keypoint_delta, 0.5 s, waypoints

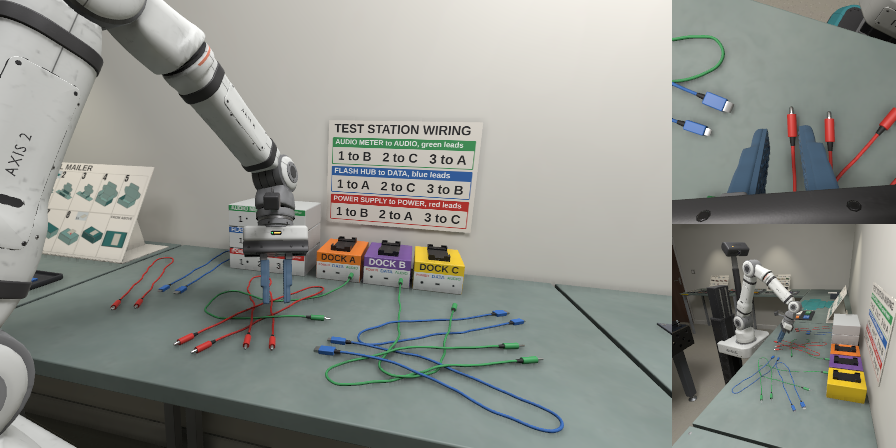R -93 243 555, 9 89 -45, -98 0 -19, 24. Base. Camera 324, 1 20 98, 100 -4 0

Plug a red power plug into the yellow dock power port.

R496556489494503500493502504 B500500500
